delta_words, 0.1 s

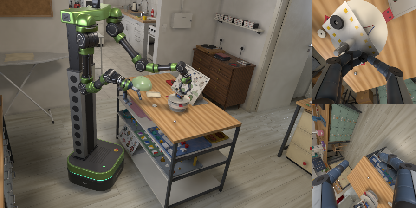R -75 768 1480, 56 78 -29, -75 62 22, 72, tips 0 -45 145, 12 44 147, -12 44 147. L 321 908 1981, -7 100 1, 99 7 -10, 14, tips 0 16 145, 12 -14 146, -12 -14 146. Base. Camera 1093, 4 47 88, 100 -9 0

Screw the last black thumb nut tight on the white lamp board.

R right 0 open 1t500500500i500500500m500500500 L left 1 away 1 ccw 19 open 1t500502500i500498500m500498500 B500500500
